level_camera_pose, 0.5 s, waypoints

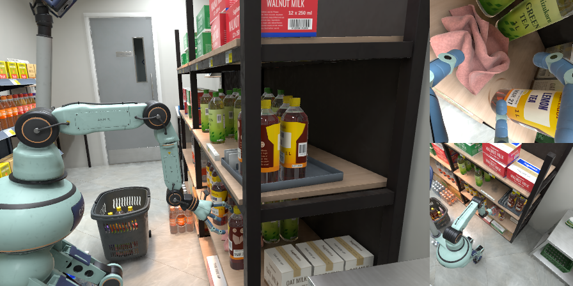R 18 622 1110, 81 57 14, 40 -36 -84, 97, tips 0 -61 147, 47 27 147, -47 27 147. Base. Camera 1204, -1 24 97, 100 4 0
R505655528581557514540464416097t500500500i500500500m500500500 B500500500

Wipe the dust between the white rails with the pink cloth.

R508660539579562502533461414076t500512500i484491499m515491499
